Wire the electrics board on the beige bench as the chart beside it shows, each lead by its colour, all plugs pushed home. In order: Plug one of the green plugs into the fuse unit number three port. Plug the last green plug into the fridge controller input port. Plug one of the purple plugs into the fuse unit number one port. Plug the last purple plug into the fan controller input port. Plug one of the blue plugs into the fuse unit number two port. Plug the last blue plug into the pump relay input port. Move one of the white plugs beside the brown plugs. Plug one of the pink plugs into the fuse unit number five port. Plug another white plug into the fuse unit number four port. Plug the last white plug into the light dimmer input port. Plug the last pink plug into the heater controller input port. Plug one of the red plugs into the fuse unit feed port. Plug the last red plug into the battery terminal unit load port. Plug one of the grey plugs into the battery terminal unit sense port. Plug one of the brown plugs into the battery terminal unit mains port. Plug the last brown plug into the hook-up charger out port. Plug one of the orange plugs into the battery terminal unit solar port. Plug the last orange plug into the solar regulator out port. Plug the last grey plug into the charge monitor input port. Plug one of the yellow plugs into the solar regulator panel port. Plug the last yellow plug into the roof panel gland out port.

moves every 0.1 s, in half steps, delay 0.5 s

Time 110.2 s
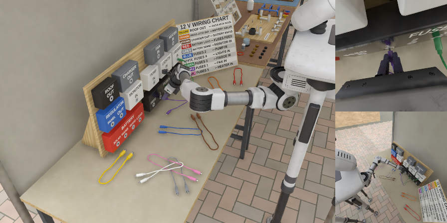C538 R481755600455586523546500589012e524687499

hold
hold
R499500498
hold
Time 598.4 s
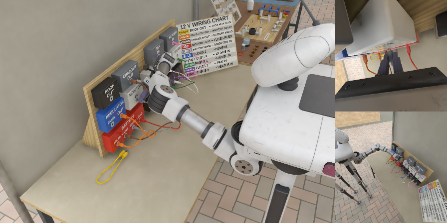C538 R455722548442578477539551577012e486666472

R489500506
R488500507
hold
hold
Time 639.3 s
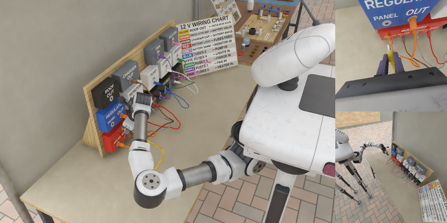C538 R445722495464588532544486589016e477687388

R494500502
R491500504499500498500
R491500504
R491500504500502497500
R492500506500502497500
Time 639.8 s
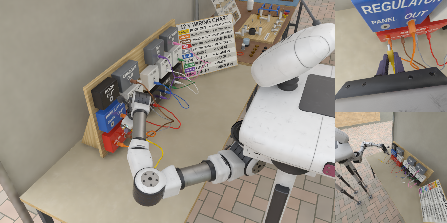C538 R444723496464588532544486588016e477687389

R490500507
R491500504499500498500
R491500504
R491500504499500498500
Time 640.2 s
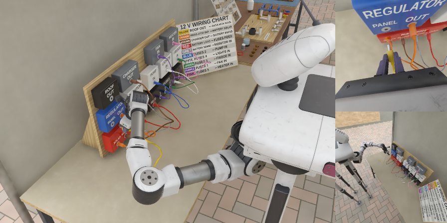C538 R442723497465588531545486588016e476686391

R489500506
R489500506499500498500
R491498504499500498500
R491498504499500498500
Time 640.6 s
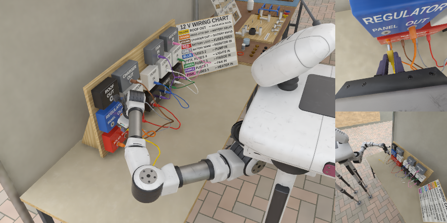C538 R440723499467589531545486588016e475687393

R491500504499500498500
R489500506
R494498505499502498500
R497498502
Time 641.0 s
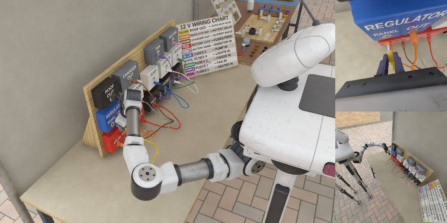C538 R438723500468590531545486588016e475686394

hold
hold
hold
hold
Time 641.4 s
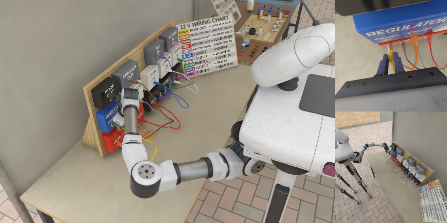C538 R436722501469590530545486588016e474686396

R498500501
R497500502
R497500502
R497500502
R496500501
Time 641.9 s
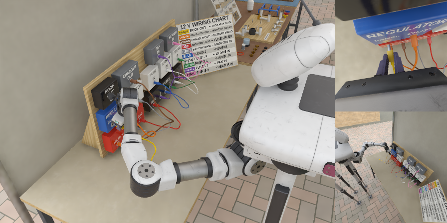C538 R436722501469590530545486588016e474686397

R496502501499500498500
R496502501
R497500502
R498500501
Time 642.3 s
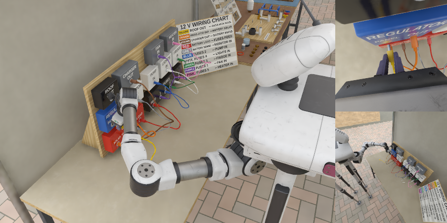C538 R435722501469590530545486588016e474686397

R498500501
hold
R498500501
R498500501
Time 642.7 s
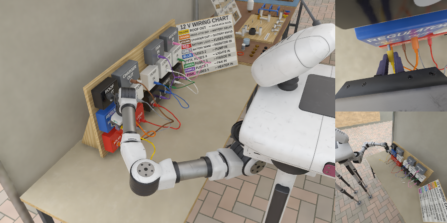C538 R434723502470591529545486588016e473686398

R498500501
R498500501
hold
R498498501
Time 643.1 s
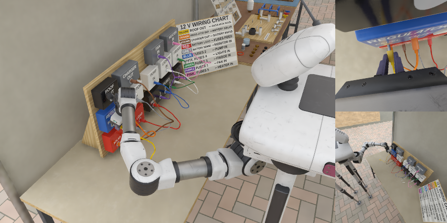C538 R434723502470591529545486588016e473686398

R498498501
R498500501
R497500502
hold
R500500500
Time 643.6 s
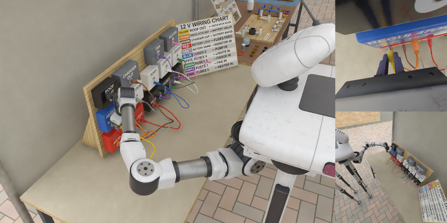C538 R434723502470591529545486588016e473686399

hold
hold
hold
hold
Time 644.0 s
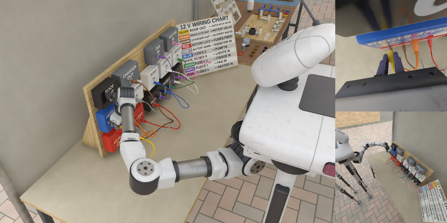C538 R433723502470591529545486588016e473686399

hold
hold
hold
hold
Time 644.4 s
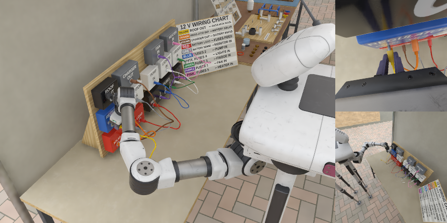C538 R433723502470591529545486588016e473686399

hold
hold
hold
hold
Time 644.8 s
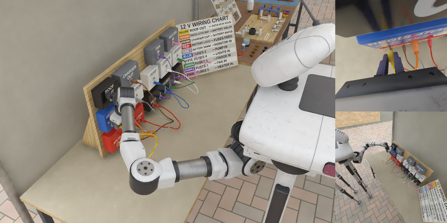C538 R433723502470591529545486588016e473686399

hold
hold
hold
hold
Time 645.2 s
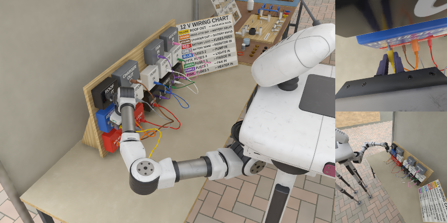C538 R433723502470591529545486588016e473686399

hold
hold
hold
hold
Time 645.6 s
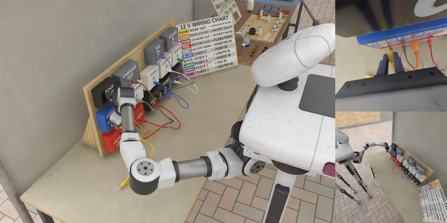C538 R433723502470591529545486588016e473686399

hold
hold
hold
hold
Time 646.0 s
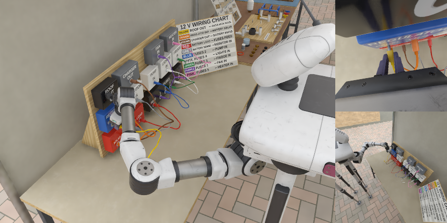C538 R433723502470591529545486588016e473686399

R497498500
R497500500
R498500501
hold
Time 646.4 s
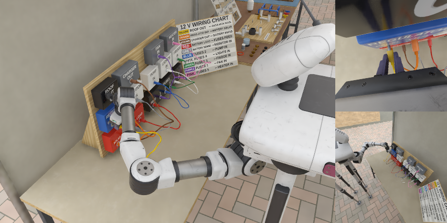C538 R433723502470591529545486588016e473686399

R498502501
R497502502
R497500502
R497500502
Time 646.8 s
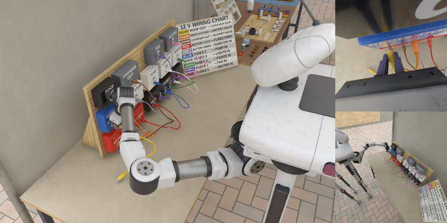C538 R433722502470591530545486588016e473686399

R497502502
hold
R500500500
hold
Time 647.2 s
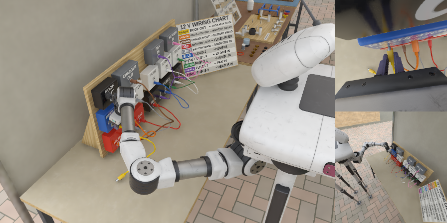C538 R433722502470591530545486588016e473686399

hold
hold
hold
hold
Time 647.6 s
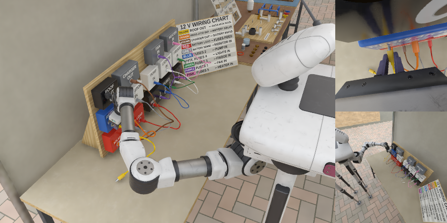C538 R432722503470591529545486588016e473686400

hold
R497500502
R492500503
R489500506
R491500504
R492500503
hold
R492502503
R491502504
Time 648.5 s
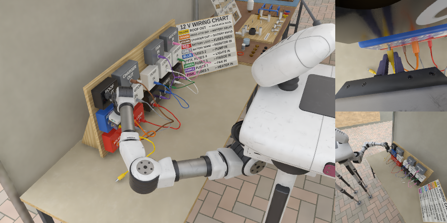C538 R432722503470591529545486588016e473686400

R491502504
R489502506
hold
hold
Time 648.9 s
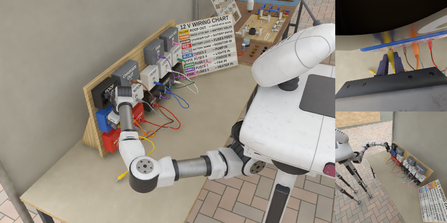C538 R431722503471591529545486588016e473686401

R491502504
hold
R491500504
R491500504
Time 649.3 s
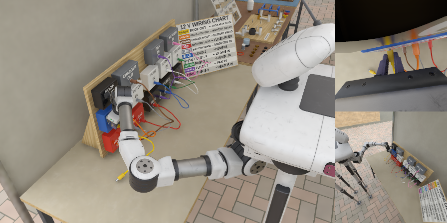C538 R431722503471591529545486588016e472686401

R489502506
hold
hold
R488502507
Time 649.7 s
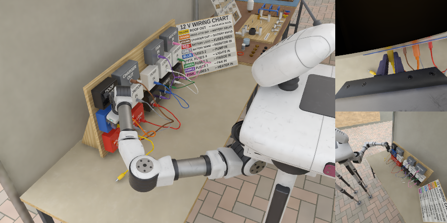C538 R430722504471591529545486588016e472686402

hold
hold
R489502506
R494502502
R498502501
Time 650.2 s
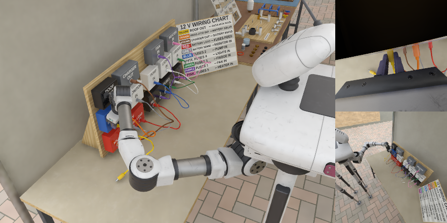C538 R430722504471591529545487588016e472686402

R502500499
R506500498
R508500497
hold
R505500496
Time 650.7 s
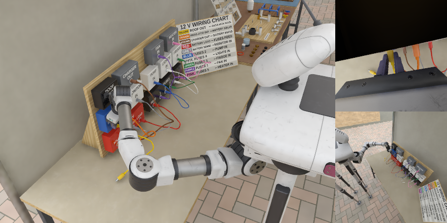C538 R430722504471591529545487588016e472686402

R503500498
hold
hold
R502500499
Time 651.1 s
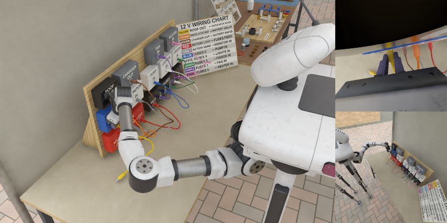C538 R430723504469590530545486588016e472686401

hold
R503500498
hold
hold
R500500500500500500500
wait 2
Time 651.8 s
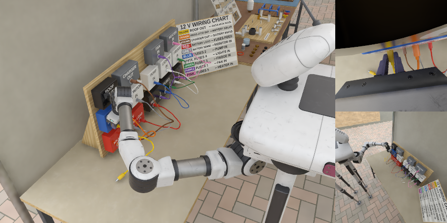C538 R430723504470590530545486588016e473686401

hold
R500500500500500500515
R500500500500500500512
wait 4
R503496498
R511484492
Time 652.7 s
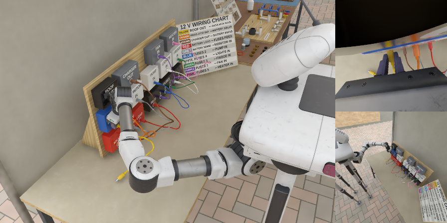C538 R430723504470590530545486588016e473686401

R518470484499498498500
R524458469499496498500
R529452456498492501505
R530458440497484502500
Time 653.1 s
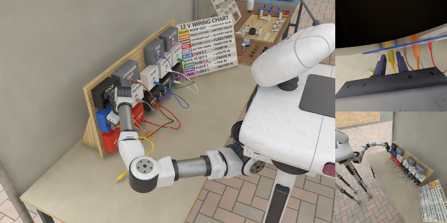C538 R430723504470590530545486588028e472686401

R523470430496478501500
R510490430493472500500
R496506435492468499497
R491516442492466499500
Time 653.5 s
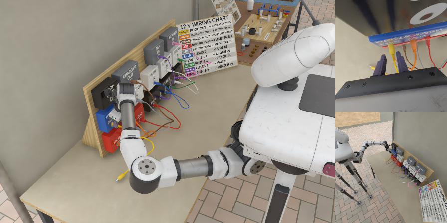C538 R434715499469591529543487589028e474682398

R488520444490466500500
R485522444490468500507
R485524446492468499514
R487530452493466498500
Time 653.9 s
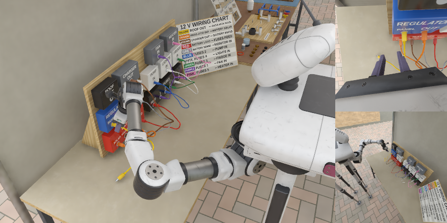C538 R438711484464591519527491596033e479676388

R487538460496466498500e499510498
R488552471497466500500
R490562477499466498488
R490564483499466498500
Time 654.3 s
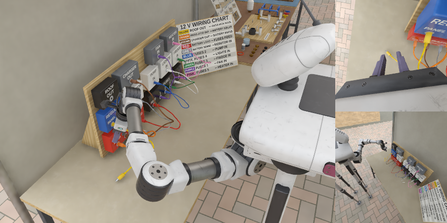C538 R435715472461592504502497600030e482674384

R491566484500466497500
R493568488502468499500
R498570491500470500500
R507572502500476500500e485540516
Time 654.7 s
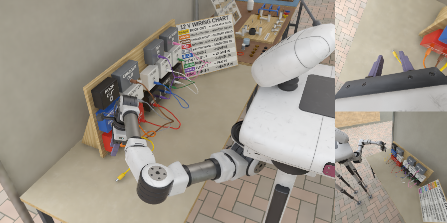C538 R432725464463592491477500597044e482675383

R511572512500484500500
R511558512500490500500
R507540510500492500500
R505520506
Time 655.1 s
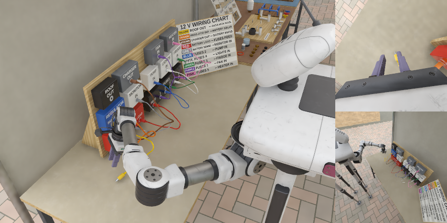C538 R431739461467593483453500588030e480681385

hold
hold
R500500500500500500503
R501502502502500496500
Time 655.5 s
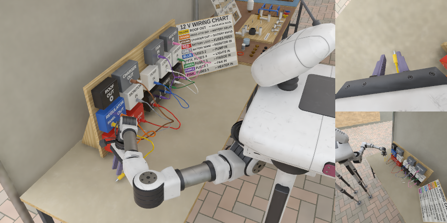C538 R433753463470593479443500582030e477688389

R502506503507500492500
R504506505509502488500
R506508505509502488503
R506508505509502488503
R505508506510502487503
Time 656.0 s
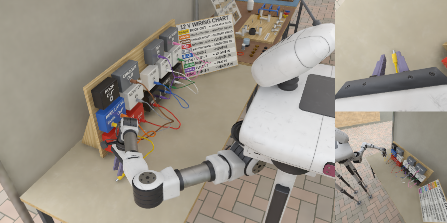C538 R433755463470593479442500582030e476690390

R505508506510500487503
R505508506508500487496
R505508506508502487500
R505510506509502488500
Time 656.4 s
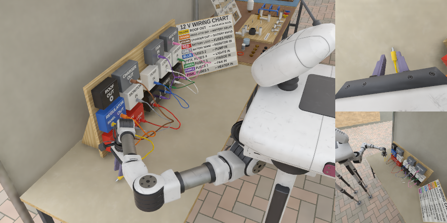C538 R434756464478596485443500582030e477692389

R506512505507502490505
R504512505506500491515
R502512503504500495500
R500512500
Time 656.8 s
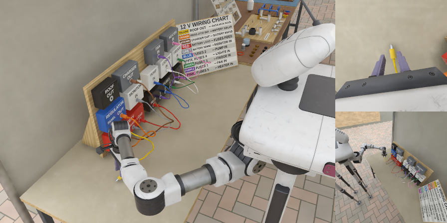C538 R435758466487599491444500583033e477695388

R500512500
R500512500500500500503
R498512501500500500490
R498510501
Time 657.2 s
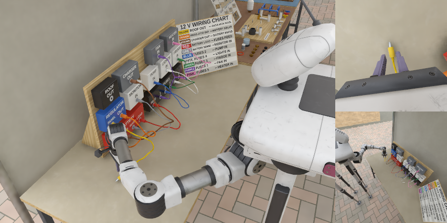C538 R436760467495600496444500583028e477698387

R500510500
R500508500
R500506500
R501504502
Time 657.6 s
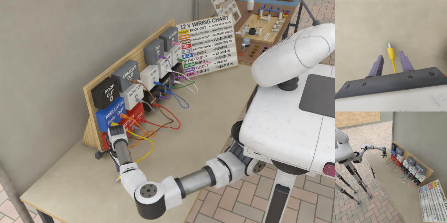C538 R436763467495600496445500583043e477700387

R501504502
R500504500
hold
R500502500
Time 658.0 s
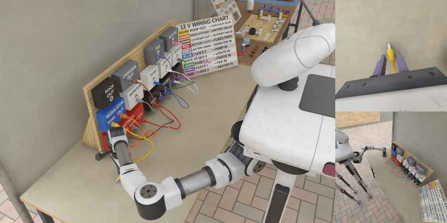C538 R436765467495600496445500583028e477701387

hold
hold
hold
R500500500500500500472
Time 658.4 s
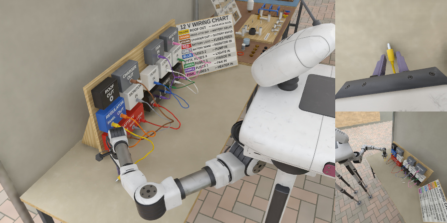C538 R436766467495600496445500583028e477701388

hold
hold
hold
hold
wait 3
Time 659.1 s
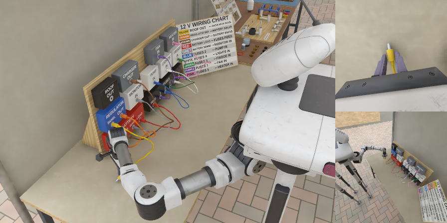C538 R436766467495600496445500583017e477701388

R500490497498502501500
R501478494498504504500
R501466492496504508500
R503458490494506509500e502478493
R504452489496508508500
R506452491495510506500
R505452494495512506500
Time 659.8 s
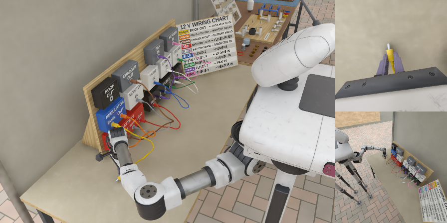C538 R436765467494600496445500584016e477701388

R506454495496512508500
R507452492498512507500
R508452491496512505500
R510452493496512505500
